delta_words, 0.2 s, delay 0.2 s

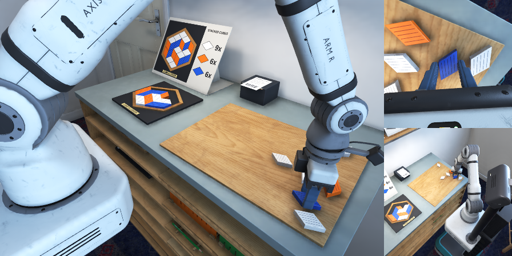R 256 437 381, 0 100 0, -30 0 -95, 36. Base. Camera 466, -1 54 84, 100 2 0

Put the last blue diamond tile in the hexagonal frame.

R left 1 close 6 B500500500
